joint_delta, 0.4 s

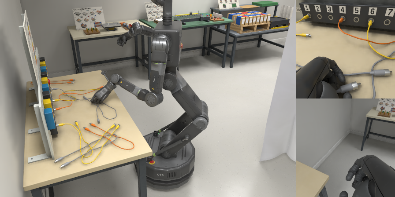R joints 22 63 -15 138 34 -90 106, 429 -304 236, 43 36 -83, 64 -77 0, 12, tips 17 28 106, 17 66 108, 6 44 74, -10 40 66, -21 39 60. L joints 2 13 -19 109 -25 -76 102, 468 230 1, 52 -21 -83, -38 -93 0, 12, tips 17 -28 106, 18 -66 107, 7 -44 74, -10 -41 66, -21 -39 59. Torso joints 330. Base. Camera -183 1713 880, 16 -86 -48, -98 -17 -2

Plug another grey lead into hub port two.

R501499500500500500500501t500500500i500500500m500500500r500500499l500500500 L497499500492498510504500t500500500i500500500m500500500r500501500l500500500 B500500500
